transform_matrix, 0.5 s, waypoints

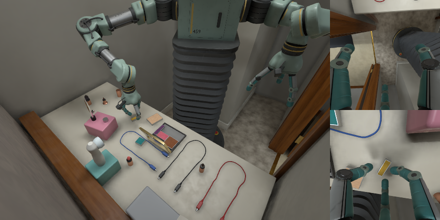R 374 -314 44, 0 0 -100, -70 -72 0, 40, tips 0 -40 147, 19 11 147, -19 11 147. L 359 275 260, 0 0 -100, 0 -100 0, 142, tips 0 82 147, 71 -41 147, -71 -41 147. Base. Camera 950 4 652, -71 -18 -68, -22 97 -3
right matrix: 0.717 -0.697 0.000 0.374 -0.697 -0.717 0.000 -0.314 0.000 0.000 -1.000 0.044; gripper: 0.040; thumb: 0.000 -0.040 0.147; index: 0.019 0.011 0.147; middle: -0.019 0.011 0.147
left matrix: 1.000 0.000 -0.002 0.359 0.000 -1.000 -0.001 0.275 -0.002 0.001 -1.000 0.260; gripper: 0.142; thumb: 0.000 0.082 0.147; index: 0.071 -0.041 0.147; middle: -0.071 -0.041 0.147
base: 0.000 0.000 0.000

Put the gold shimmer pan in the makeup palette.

right gripper: 0.034; thumb: 0.000 -0.029 0.147; index: 0.020 0.011 0.146
left matrix: 1.000 0.000 -0.001 0.359 0.000 -1.000 -0.001 0.275 -0.001 0.001 -1.000 0.260
